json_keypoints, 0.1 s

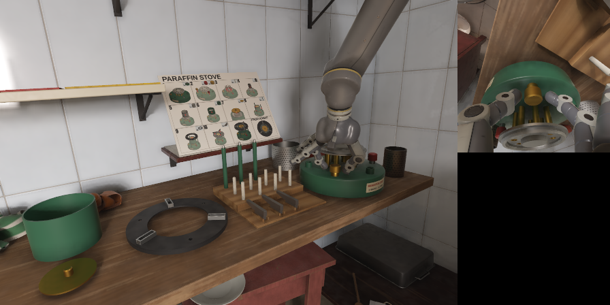R 611 72 99, 34 -18 -92, 66 75 9, 41, tips 0 -33 176, 30 121 160, 0 31 178, -30 124 158. Base. Camera -77 487 355, 96 -12 -25, -14 -99 -6
{"arm": {"points": [571.0, 93.8, 209.9, 591.4, 49.5, 96.1, 631.3, 94.8, 101.8], "thumb": [0.0, -33.3, 175.9], "index": [30.3, 121.4, 160.0], "middle": [0.0, 30.7, 178.3], "ring": [-30.3, 123.8, 157.6]}, "base": [0.0, 0.0, 0.000]}

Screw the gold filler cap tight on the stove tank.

{"arm": {"points": [568.7, 86.1, 210.0, 595.7, 45.3, 96.2, 628.4, 96.6, 102.0], "thumb": [0.0, -33.4, 175.8], "index": [30.3, 125.1, 156.4], "middle": [0.0, 30.8, 178.2], "ring": [-30.3, 124.1, 157.3]}}
